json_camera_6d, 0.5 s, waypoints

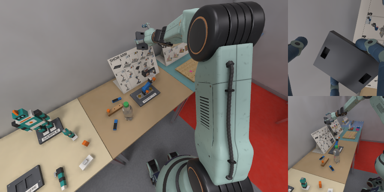R -9 -384 737, -49 -39 78, -9 91 40, 94, tips 0 -64 147, 45 21 147, -46 22 147. Base. Camera 780, 0 -58 -82
{"arm": {"position": [-0.009, -0.384, 0.737], "rotation": [0.868, -0.124, 0.481, -0.093, 0.910, 0.403], "gripper": 0.094, "thumb": [0.000, -0.064, 0.147], "index": [0.045, 0.021, 0.147], "middle": [-0.046, 0.022, 0.147]}, "base": [0.000, 0.000, 0.000]}

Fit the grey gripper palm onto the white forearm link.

{"arm": {"position": [-0.085, -0.321, 0.675], "rotation": [0.707, -0.326, 0.628, 0.250, 0.945, 0.209], "gripper": 0.079, "thumb": [0.000, -0.064, 0.147], "index": [0.028, 0.019, 0.145], "middle": [-0.029, 0.020, 0.145]}, "base": [0.000, 0.000, 0.000]}
